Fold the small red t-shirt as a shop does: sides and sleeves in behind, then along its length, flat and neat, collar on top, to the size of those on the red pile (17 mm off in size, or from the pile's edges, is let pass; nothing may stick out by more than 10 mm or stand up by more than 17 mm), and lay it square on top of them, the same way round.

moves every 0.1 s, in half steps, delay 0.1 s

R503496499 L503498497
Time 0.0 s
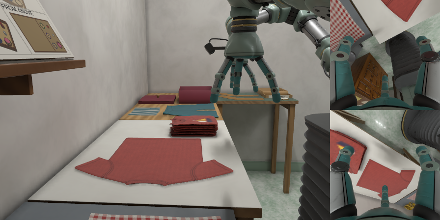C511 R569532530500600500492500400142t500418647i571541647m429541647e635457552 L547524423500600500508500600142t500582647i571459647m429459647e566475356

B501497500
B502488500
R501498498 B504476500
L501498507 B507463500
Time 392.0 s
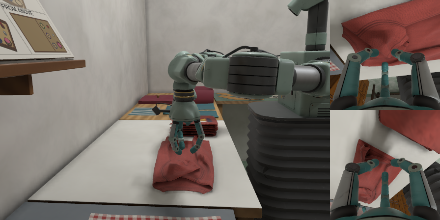C511 R519566534500600500599500487032t500476646i521512647m479512647e553507596 L514569458500600500474500597033t500525647i521487647m479488647e545509395

R451508498501494503500 L509490519500482500500
R457508498 L509492519500484500500
R460508497502496501500 L510494517500484500500
R465506500500496500500 L508494517500486500500
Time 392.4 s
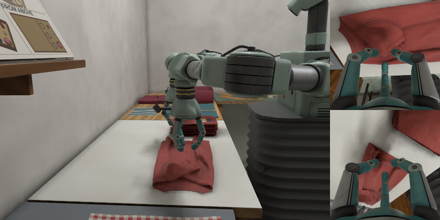C511 R510568534500600500599500490032t500476646i521512647m479512647e551508592 L515568461500600500464500593033t500525647i521487647m479488647e543509396

R472506499 L507496514500488500500
R482502501
R491500500
hold
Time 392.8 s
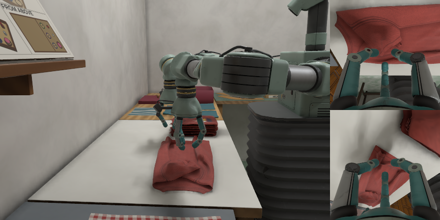C511 R505569534500600500600500492032t500476646i521512647m479512647e549508589 L515567463500600500458500591033t500525647i521487647m479488647e542509398

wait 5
R503498503 L503496503
hold
hold
hold
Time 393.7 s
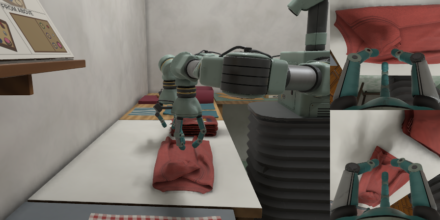C511 R505569534500600500600500492032t500476646i521512647m479512647e549508589 L516567463500600501457500591033t500525647i521487647m479488647e542509398

hold
R502500501 L500498504497494501500
R500502500 L496498509497488501500
R500504500 L493498515500484500500
R498506499 L491498520500480500500
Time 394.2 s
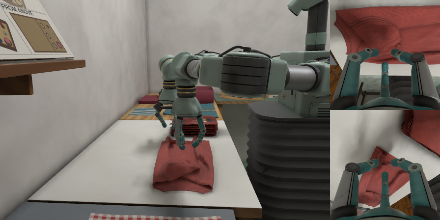C511 R505570534500600500600500492032t500476646i521512647m479512647e549508589 L515567464500600500456500590033t500525647i521487647m479488647e542509399

R498506499 L490500522500476500500
R498508499 L488500523500474500500
R499508502 L487500525500470500500
R499510502 L486502527500470500500
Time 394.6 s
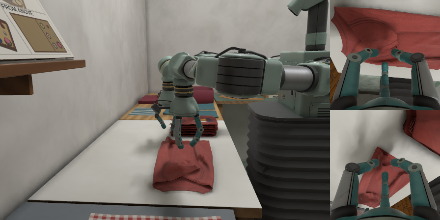C511 R504571534500600500600500492032t500476646i521512647m479512647e549509588 L514568467500600500446500584033t500525647i521487647m479488647e540509402

R497512501 L486502527499466502500
R497512501 L485504528499466502500
R498514499 L485506528499464502500
R500514500 L485508528500462500500
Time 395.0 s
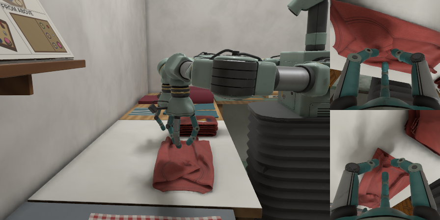C511 R503573534500600500600500492032t500476646i521512647m479512647e549511588 L511568471500600500432500573033t500525647i521487647m479488647e538511406

R500514500 L485510528500460500500
R499514502 L485510528500460500500
R500514500 L485512528500460500500
R502514501 L485512528499462502500
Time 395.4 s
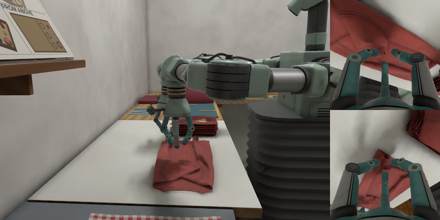C511 R503576534500600500600500492032t500476646i521512647m479512647e548512588 L508570476500600500417500556033t500525647i521487647m479488647e535513412

R502514501 L486514527499462502500
R504512502 L487514525499462502500
R504512502 L488516523500464500500
R502512501 L488516521500466500500
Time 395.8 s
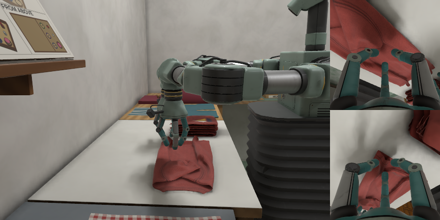C511 R503578534500600500600500492032t500476646i521512647m479512647e548514588 L505573480500600499407500538033t500525647i521487647m479488647e533516416

R502512501 L489520519502468501500
R502510501 L490524517502470501500
R503510499 L491530516500472500500
R503508499 L492534514499474502500
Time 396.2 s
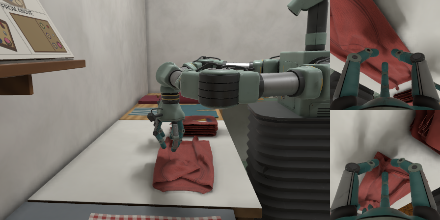C511 R503580534500600500600500492032t500476646i521512647m479512647e548515588 L503576482500600500402500522033t500525647i521487647m479488647e532519419

R503508499 L495534511499478502500
R502506501 L496532509499482502500
L499520506500488500500
L500512504
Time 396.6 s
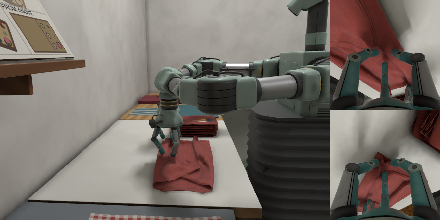C511 R503582534500600500600500492032t500476646i521512647m479512647e548516588 L502581484500600499401500511033t500525647i521487647m479488647e532522420

hold
hold
hold
R504502500 L503502499502500501500
R504506500 L503506499
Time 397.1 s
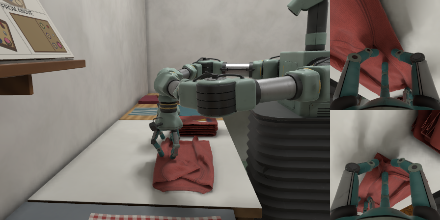C511 R503582534500600500600500492032t500476646i521512647m479512647e548516588 L502583485500600499400500508033t500525647i521487647m479488647e532524421

R504510500 L503508499
R502508501 L503508499
R502506501 L503506499
hold
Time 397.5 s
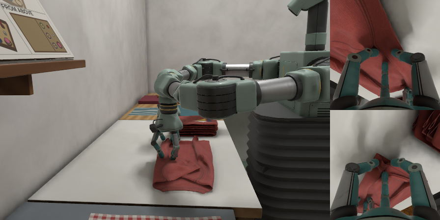C511 R503584534500600500600500492032t500476646i521512647m479512647e548517588 L502584484500600500400500508033t500525647i521487647m479488647e532525421

hold
hold
hold
Rt500504501i495497500m505497500 L504498502t500495500i496503500m504503500
L504498502500502500500
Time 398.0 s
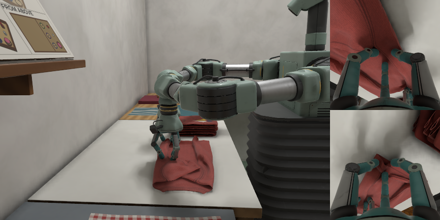C511 R503584534500600500600500492032t500476646i521512647m479512647e548518588 L502585484500600500400500508033t500525647i521487647m479488647e532525420

Rt500505500i495497500 L505498502t500495500i496503500m505503500
Rt500506500i495497500m505497500 Lt500495500i496503500m505503500
Rt500506500i495497500m505497500 L506498501t500495500i496502500m505502500
Rt500506500i495497500m505497500 Lt500495500i495502500m505503500
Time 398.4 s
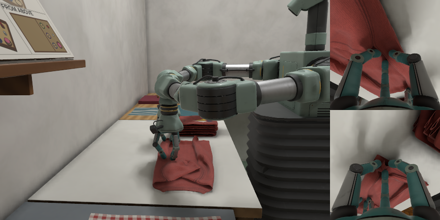C511 R503584534500600500600500492018t500482647i515508647m485509647e548518588 L503585485500600500400500509020t500518647i516491647m484491647e532525421

Rt500506500i495497500m505497500 L506498501t500495500i495502500m505503500
Rt500506500i495497500m505497500 Lt500495500i495503500m505503500
Rt500506499i494497499m505497499 L506496501t500495500i495503500m505503500
Rt500506499i494497499m506497499 Lt500495500i495503500m505503500
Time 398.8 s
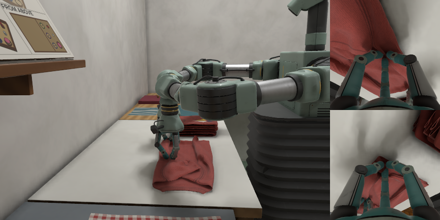C511 R503584534500600500600500492005t500490647i509505647m491506647e548518588 L503585485500600500400500509008t500512647i511494647m490494647e532525420

Rt500506499i494496499m506496499 Lt500495500i495503500m505503500
Rt500506499i494496499 Lt500494499i495503499m506503499
Rt500502499i493495499m502498499 Lt500493499i494504499m507504499
Rt500508496i491494495m509494495 L503498499t500497499i494504499
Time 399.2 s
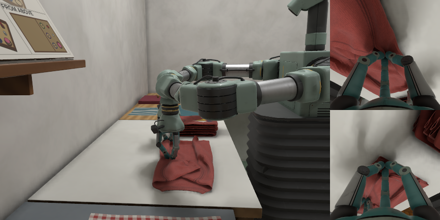C511 R503584534500600500600500492003t500490649i507505649m492506649e548518588 L503585485500600500400500509002t500510648i507495648m493495649e532525420

Rt500517491i481488486m520488487 Li493505498m503503497
Rt500525485i472484476m529483477 Lt500487493i487509491m515510490
Rt500527483i470482473m531481474 Lt500478488i477514482m525515481
Lt500472482i471518473m532519473
hold
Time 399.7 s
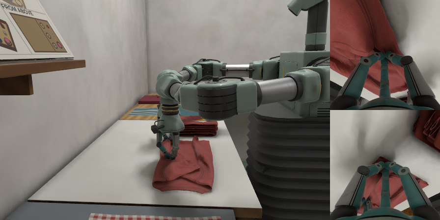C511 R503584534500600500600500492000t500491648i505504648m494506648e548518588 L503585485500600500400500509000t500509648i505495648m495495648e532525420

Lt500473483i471519474
hold
hold
hold
hold
Ri471483474
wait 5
Ri472483475
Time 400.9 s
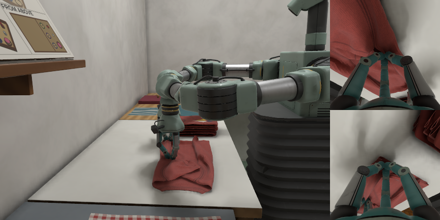C511 R503584534500600500600500492000t500491648i504502647m495506647e548518588 L503585484500600500400500509000t500509648i505495648m494495648e532525420

R500498500
hold
hold
Ri472487477m526481476
hold
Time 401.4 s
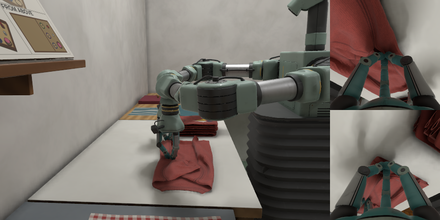C511 R503584534500600500600500492000t500493648i506500647m498506646e548518587 L503585484500600500400500509000t500508648i505495648m494495648e532525420

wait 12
R503490499 L502492501
R503482499 L502488501
R503474499 L502482501
R503468499 L502480501
R503466499 L502478501
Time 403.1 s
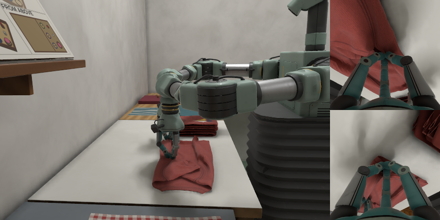C511 R503583533500600500600500492000t500493648i506500647m498506646e548517587 L503584485500600500400500509000t500508648i505495648m494495649e532525420

R504464500 L502476501
R504466500 L503476499
R504466502 L503476499500498500500
R504470502 L503478499
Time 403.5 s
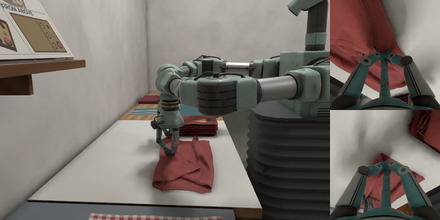C511 R503577533500600500600500492000t500493648i506500647m498506646e548513588 L503580485500600500400500509000t500508648i505495648m494495648e532522420

R504476500 L501482498
R507484499 L501486498
R509490500 L503490499
R520498500 L507492499
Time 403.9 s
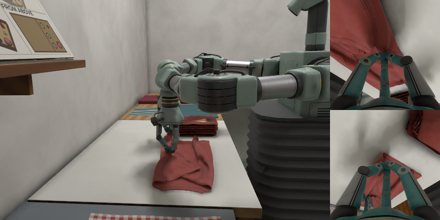C511 R503574533500600500600500492000t500493648i506500647m499506646e548511588 L503578484500600500400500508000t500509648i505495648m494495648e532521420

R529502500 L514496498
R538508499 L519498496
R540510498 L525500494
R538512499 L525502494
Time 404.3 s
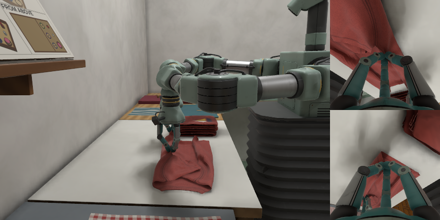C511 R507575533500600500600500492000t500493648i506500647m499506646e549512590 L505578484500600500400500508000t500509648i505495648m494495648e532521419

R535512500 L522502495
R530514500 L519506497e502514495
R526516501 L516508498e502516496
R522518499 L514510498e502518496
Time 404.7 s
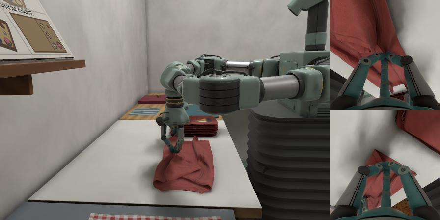C511 R512577533500600500600500492000t500493648i506500647m499506646e550513592 L508578483500600500400500508000t500509648i505495648m494495648e533522417

R520518500 L512512499
R518518499 L510510498
R516516498 L509512500
R513516499 L507510499
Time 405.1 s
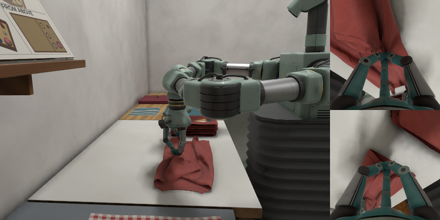C511 R515580533500600500600500492000t500493648i506500647m499506646e551515594 L509580483500600500400500508000t500509648i505495648m494495648e533524417

R512514499 L506510501
R509510500 L504506500
hold
hold
